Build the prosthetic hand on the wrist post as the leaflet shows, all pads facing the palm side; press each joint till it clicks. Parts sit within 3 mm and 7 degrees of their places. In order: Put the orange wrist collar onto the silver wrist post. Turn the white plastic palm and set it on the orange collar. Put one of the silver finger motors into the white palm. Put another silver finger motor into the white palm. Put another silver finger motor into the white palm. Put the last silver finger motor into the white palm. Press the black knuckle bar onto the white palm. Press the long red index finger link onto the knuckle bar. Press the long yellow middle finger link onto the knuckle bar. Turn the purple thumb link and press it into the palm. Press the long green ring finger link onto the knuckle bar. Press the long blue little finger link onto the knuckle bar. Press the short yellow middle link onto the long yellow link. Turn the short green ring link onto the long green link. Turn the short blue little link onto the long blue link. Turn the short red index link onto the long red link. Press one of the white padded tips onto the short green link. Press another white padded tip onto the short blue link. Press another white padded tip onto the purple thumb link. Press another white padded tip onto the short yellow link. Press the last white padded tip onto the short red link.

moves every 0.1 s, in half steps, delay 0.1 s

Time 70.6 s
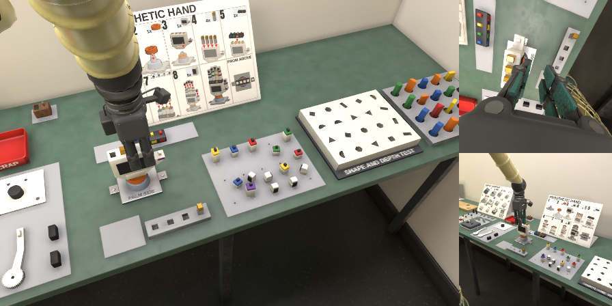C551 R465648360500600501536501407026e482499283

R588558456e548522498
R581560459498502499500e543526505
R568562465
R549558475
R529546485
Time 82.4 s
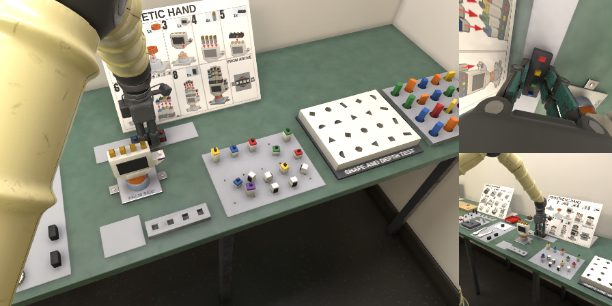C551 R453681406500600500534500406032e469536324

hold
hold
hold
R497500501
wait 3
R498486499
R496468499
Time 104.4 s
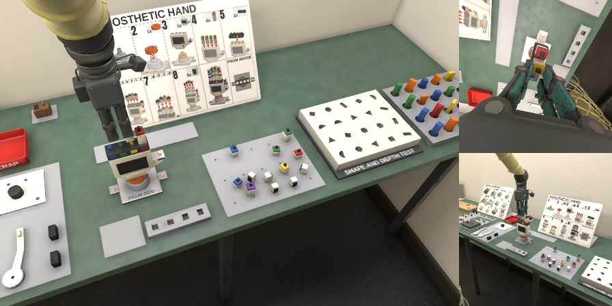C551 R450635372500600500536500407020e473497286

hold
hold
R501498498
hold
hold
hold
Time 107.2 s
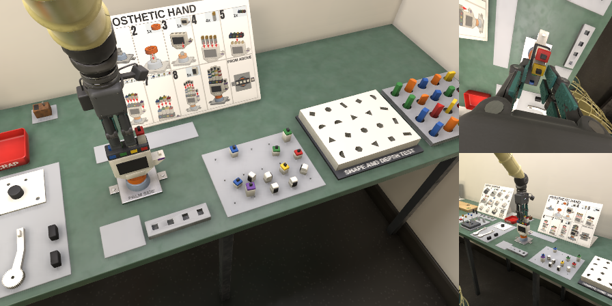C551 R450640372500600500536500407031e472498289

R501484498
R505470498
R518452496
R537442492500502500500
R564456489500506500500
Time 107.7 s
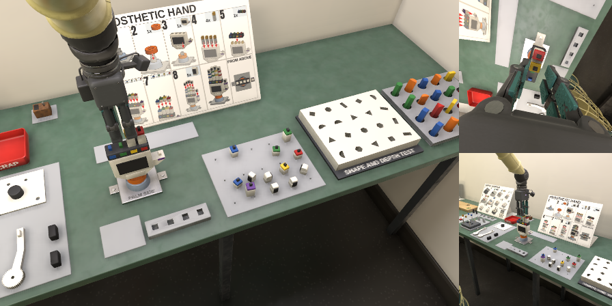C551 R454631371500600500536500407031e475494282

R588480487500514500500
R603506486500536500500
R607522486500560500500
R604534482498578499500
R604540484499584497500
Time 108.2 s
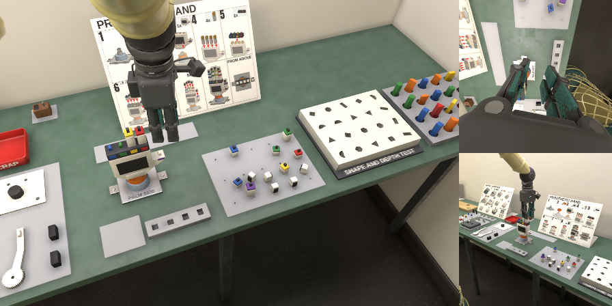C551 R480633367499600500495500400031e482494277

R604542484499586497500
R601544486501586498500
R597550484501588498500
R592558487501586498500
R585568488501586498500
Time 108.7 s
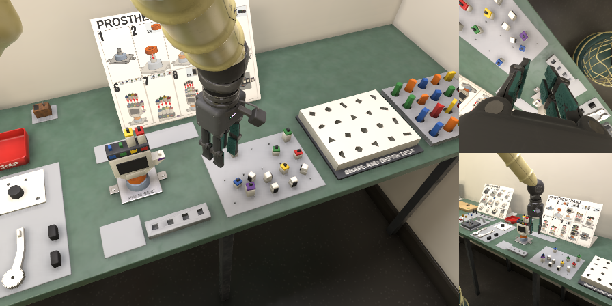C551 R507646363499600500424499435031e481500286

R575576487501580498500
R557578491501562498500
R536572494501540498500
R518556496501520498500
R507540498501508498500
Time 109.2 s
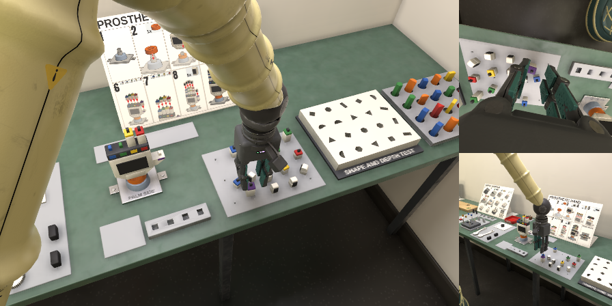C551 R521665361500600500402500479031e484511298

R501524498
R498514499500500500500
hold
hold
hold
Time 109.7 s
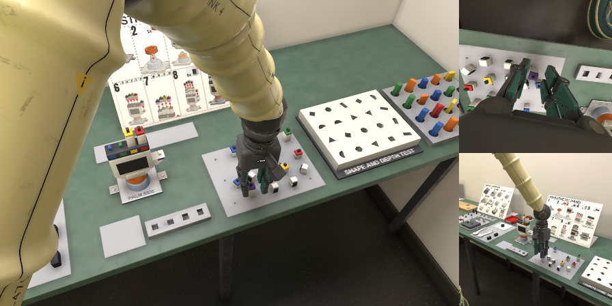C551 R521669361500600500402500480031e485513300

hold
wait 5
R503506499
R503514499
R500524500
R499530502
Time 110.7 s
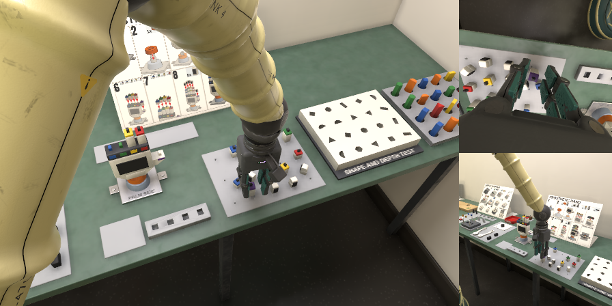C551 R522671361500600500402500479031e486515301

R499528502
R498522499
R498512499
R498506499
hold
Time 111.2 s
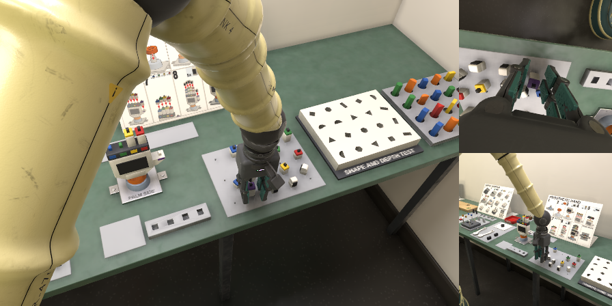C551 R522677361500600500402500480031e488519304

hold
R500500500500500500481
hold
hold
hold
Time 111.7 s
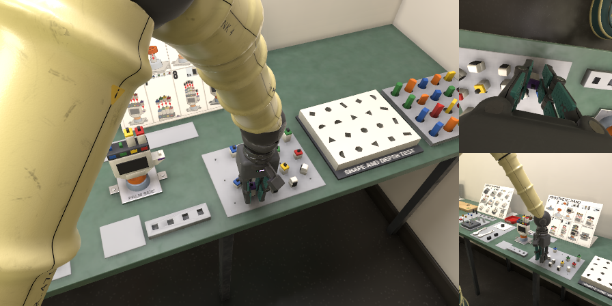C551 R522678361500600500402500479020e488519304

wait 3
R498498499
hold
R497498501
hold
R498500499
hold
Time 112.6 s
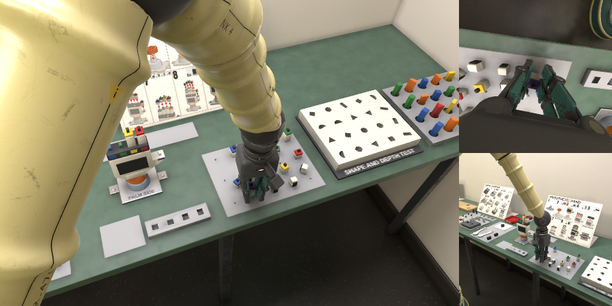C551 R522678361500600500402500479020e488519304

R498496499
R498486499e488492498
R497470501
R486444503
R473424509500496500500
R451426516500474500500
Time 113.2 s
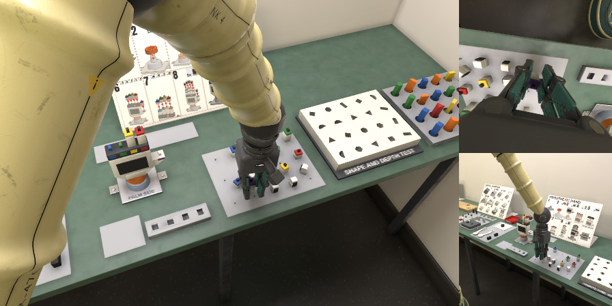C551 R520669362500600500402500479020e483512300

R432440522498450499500
R429458525498430499500
R429472525500418500500
R432478524499414502500
R432478524499414502500
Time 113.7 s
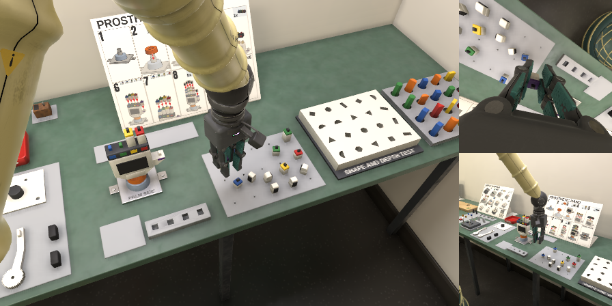C551 R502657368500600500429500430020e481506294

R429476525499416502500
R427476525500414500500
R429478525502414501500e517502493
R429480525499418502500
R432484524499430502500
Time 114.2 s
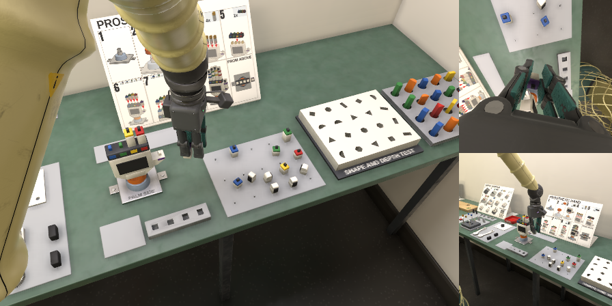C551 R484650375501600500501500400020e485506292

R434492523499444502500
R447504517499466502500
R464514510500486500500
R483514507
R493512502
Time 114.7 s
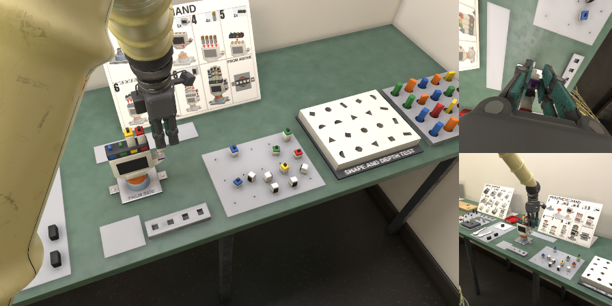C551 R470651380501600500536499407020e484508295

hold
R498502499
hold
hold
hold
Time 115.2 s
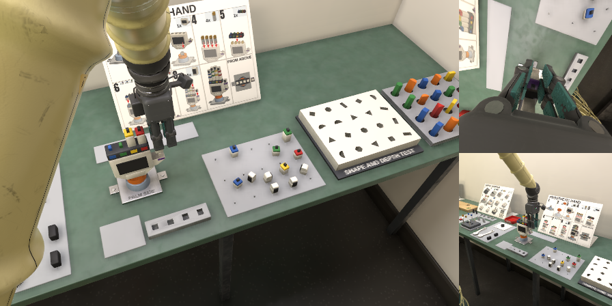C551 R470652380500600500536500407020e484509296

hold
R502498501
R500500500
R501504498
R498508499
R498508499
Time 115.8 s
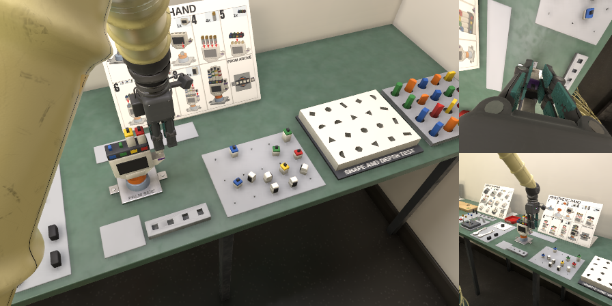C551 R470653380500600500536500407020e484509296

R500508500
R500510500
R498508499
hold
hold
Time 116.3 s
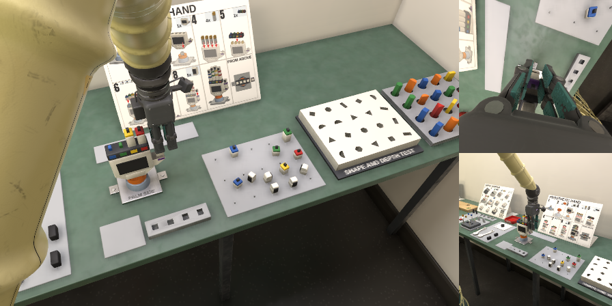C551 R470655380500600500536500407020e484510297

hold
R500504500
R498510499
R498512499
R500512500
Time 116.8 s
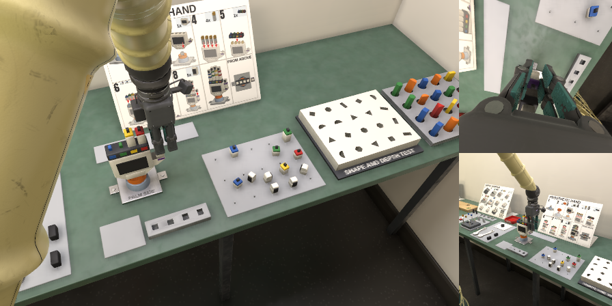C551 R470656380500600500536500407020e484511298

R499510502500500500500
hold
hold
R497506501500500500514
R497504501500500500511
R500502500
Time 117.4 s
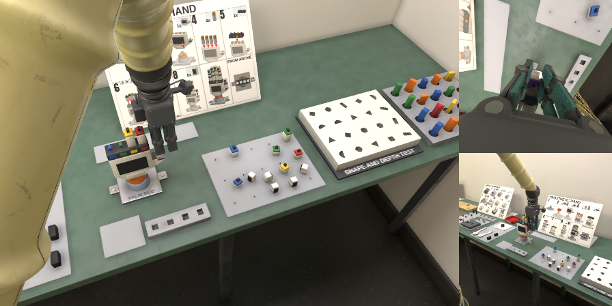C551 R470656380500600500536500407030e484511298

R500494500
R503480499
R510468502
R533458510
R556454520
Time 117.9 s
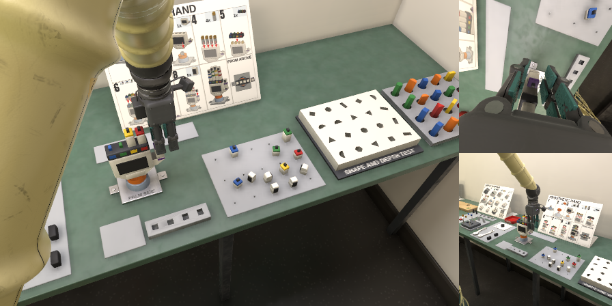C551 R471652380500600500536500407031e487509295

R580468531
R595490539500500500497
R602510541500500500507
R605518540
R605522538501502498500
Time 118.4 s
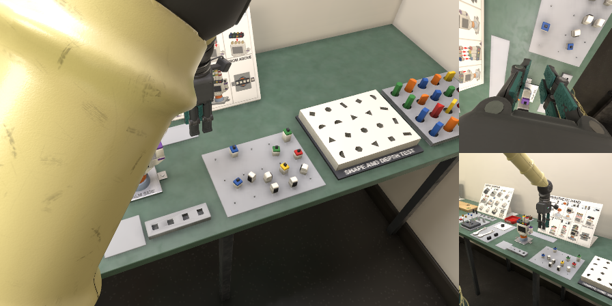C551 R495648390499600499536500407028e500518294

R603524538
R601526539
R601528539
R599532538
R597536537503502499500
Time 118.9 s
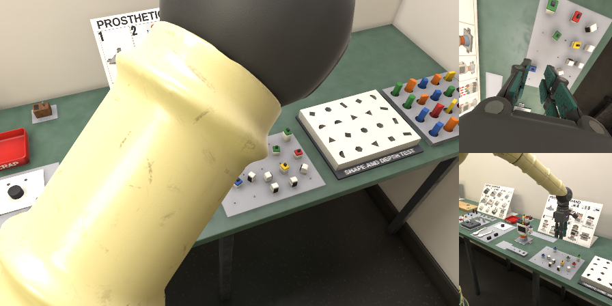C551 R523655400499600499535499406028e511534300

R588540534
R575542529
R550540520
R528534512
R511522506
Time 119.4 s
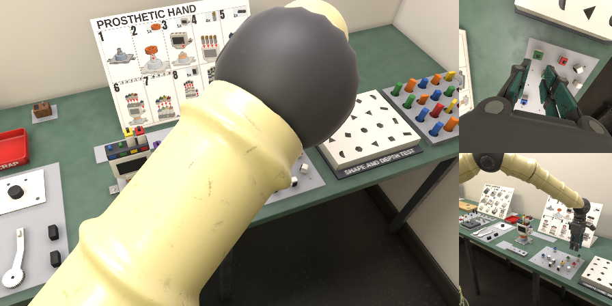C551 R543666407499600499535500406028e516550306

R502512501
R497506501
R496502501
hold
hold
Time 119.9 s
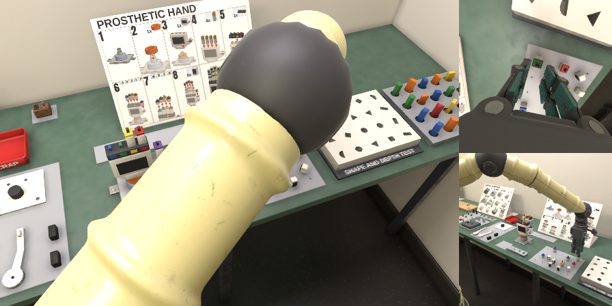C551 R544669408500600500535500406028e516551307

hold
hold
hold
R501498498
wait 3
R501504498
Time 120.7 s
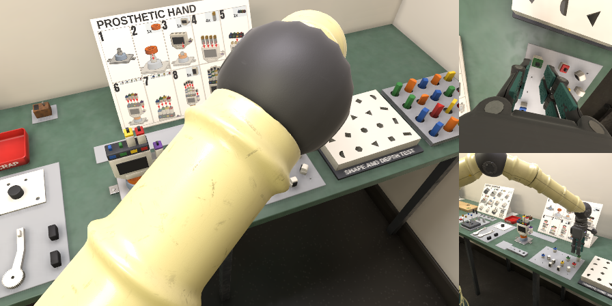C551 R544669408500600500535500406028e517551306

R501512498500498500500
R501524498
R500530500
R498526499
R498520499
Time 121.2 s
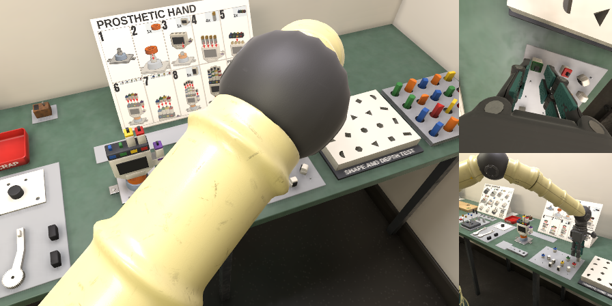C551 R545675407500600500535500406028e517555308

R498512499
R498506499
R498502499
R498500499500500500484
R497498501
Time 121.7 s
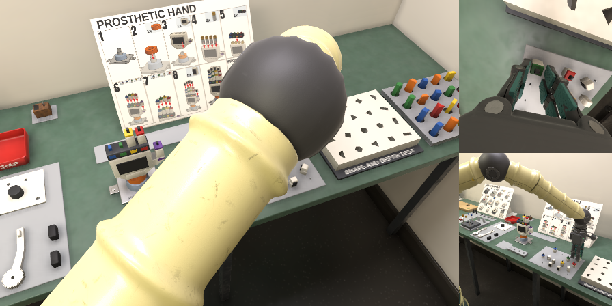C551 R545677407500600500535500406024e517556308

hold
R498498499
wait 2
R500498500500500500490
hold
R499498497
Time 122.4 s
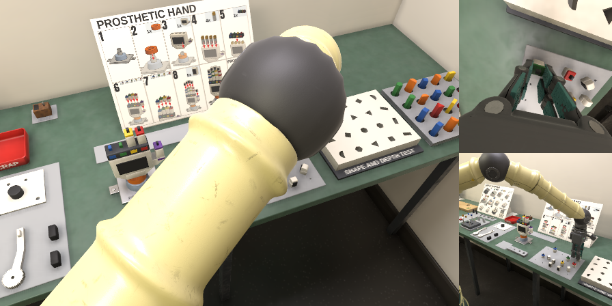C551 R545677407500600500535500406020e517556309

hold
R498498499
hold
hold
hold
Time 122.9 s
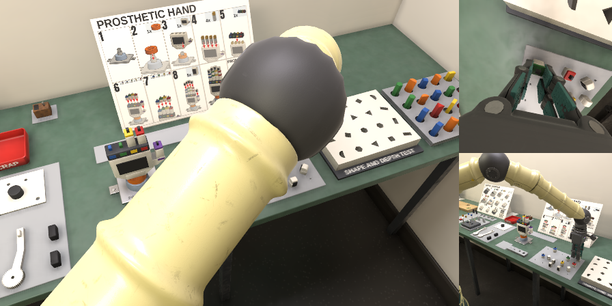C551 R545677407500600500535500406020e517556309

hold
hold
R498498499
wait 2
R497484501
R496466501
R485440495
R472422488
R450416480
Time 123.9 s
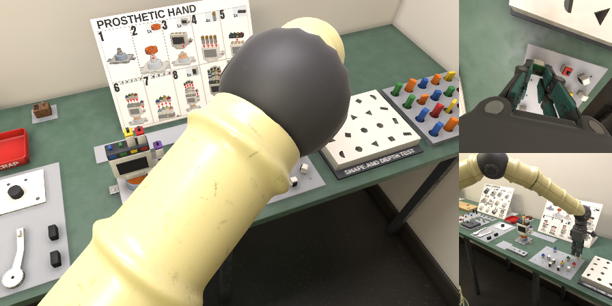C551 R543669407500600500535500406020e516548305

R429426472
R416440467
R409450465
R407456464
R405456463
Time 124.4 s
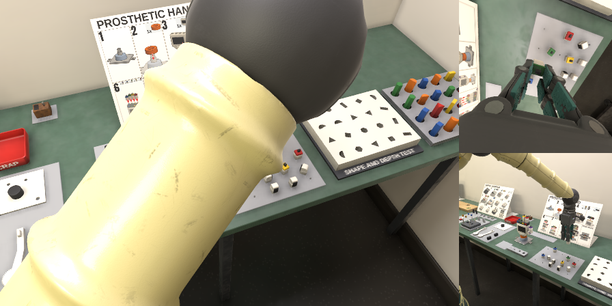C551 R522652399500600501536501407020e509528297

R405456463
R405454463
R405454463
R405456463
R404456465498498499500
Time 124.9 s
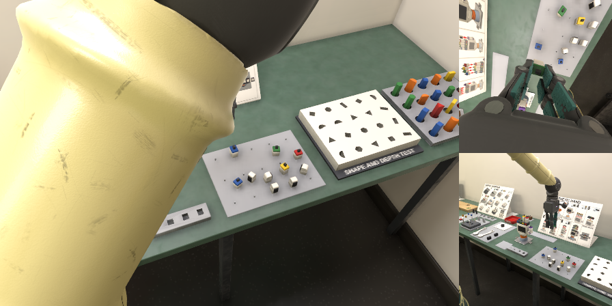C551 R497640390500600501536501407020e498512290

R404456465
R402456465
R405456463
R406456466
R404458465
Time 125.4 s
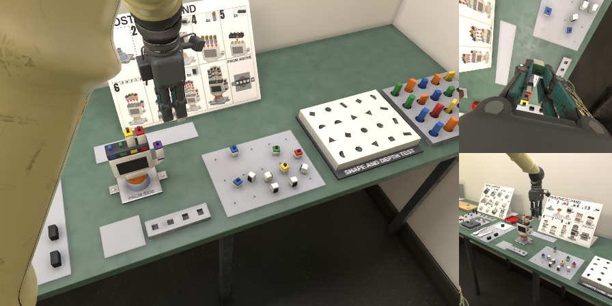C551 R472628380501600500536500407020e485499282

R404460465
R408464467
R420488469
R434516476
R460548488
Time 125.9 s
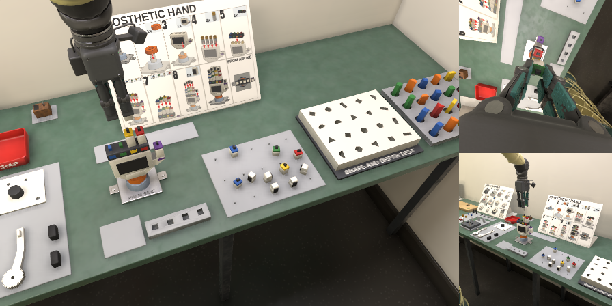C551 R449621371501600500536500407020e473492278

R479564494e480516533
R492558497
R496542499
R498524499
R500516500
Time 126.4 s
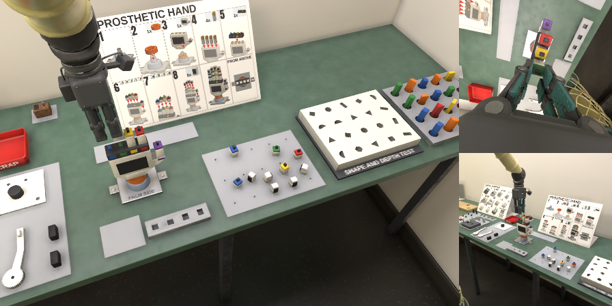C551 R444635370500600500536500407020e470495286

hold
R500502500
hold
hold
R500498500
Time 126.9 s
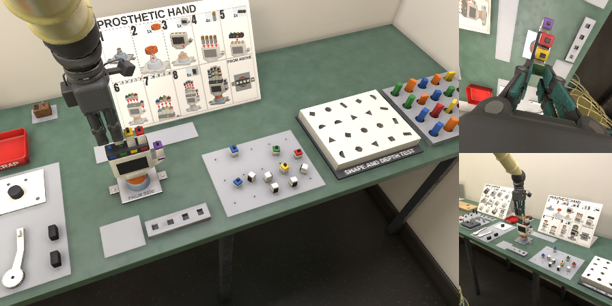C551 R445636370500600500537500407020e470496286

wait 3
R500504500
R500508500
R500510500
R500508500
R501508498
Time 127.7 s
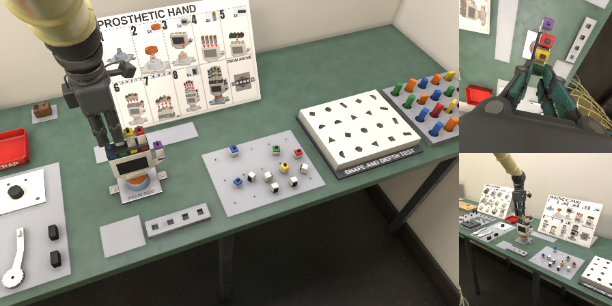C551 R445638370500600500536500407020e470497287

R499508497
R498506499
hold
R500500500
hold
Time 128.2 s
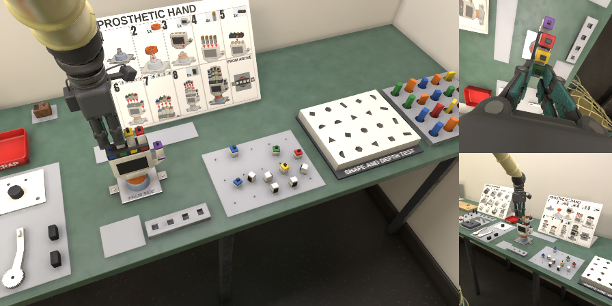C551 R445639370500600500536500407020e470497288

R498500499
hold
hold
R500500500
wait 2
R498506499
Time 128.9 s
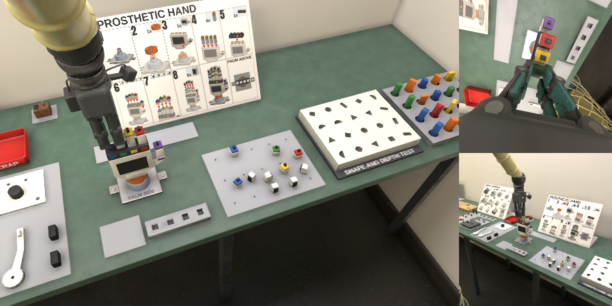C551 R445639370500600500536500407020e470497288

R498510499
R501512498
R500510500
R498512499
hold
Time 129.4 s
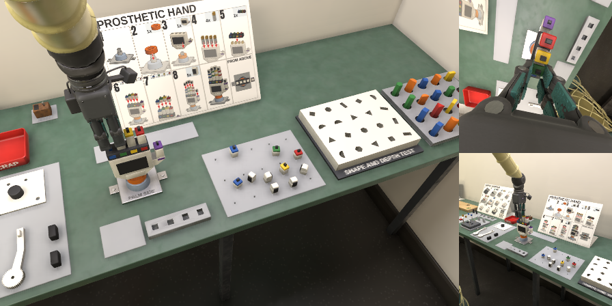C551 R445640370500600500536500407020e469498289

hold
R498508499500500500515
R498504499500500500511
hold
hold
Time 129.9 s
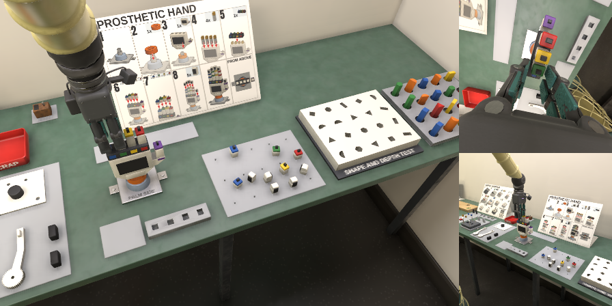C551 R444641370500600500536500407031e469498289

R503498499
R503496499
R502486501
R504470501
R517450506
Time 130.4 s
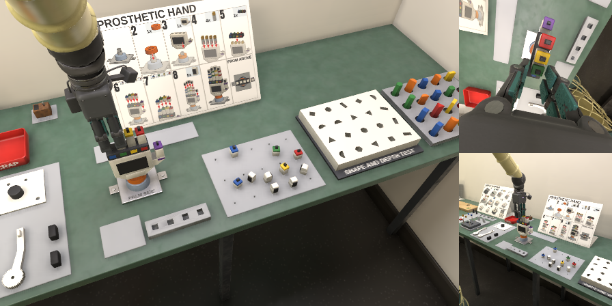C551 R445638370500600500536500407031e470496287

R536440513
R564452523
R582476532
R592500540
R596516539
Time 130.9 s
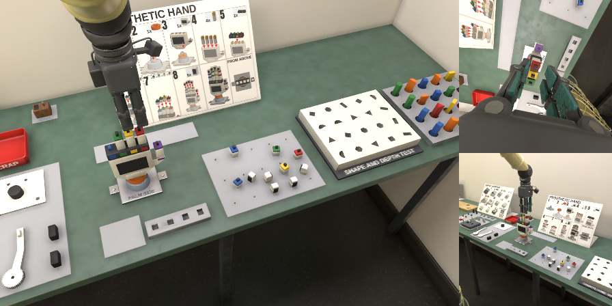C551 R463629377500600500536500407031e482498283

R597526537
R598534535
R596540535
R591548535
R586556533
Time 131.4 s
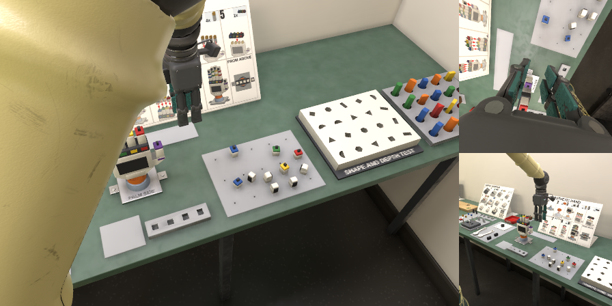C551 R489638387500600500536500407031e495510289

R578566531
R567578526
R554586522
R537588516
R521582508
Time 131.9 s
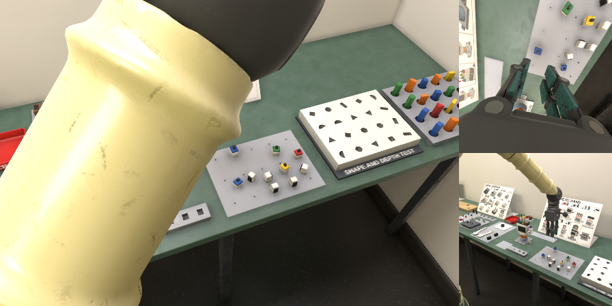C551 R506660393500600499536499407031e504526299

R509562503
R502542501502498501500
R498526499
R496516501
hold
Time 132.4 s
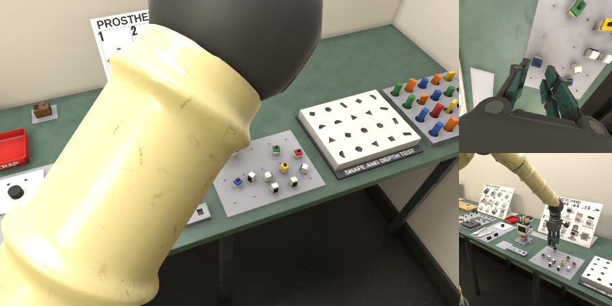C551 R508671394500600500537500407031e505533304

R497500501
hold
hold
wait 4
R501498498
hold
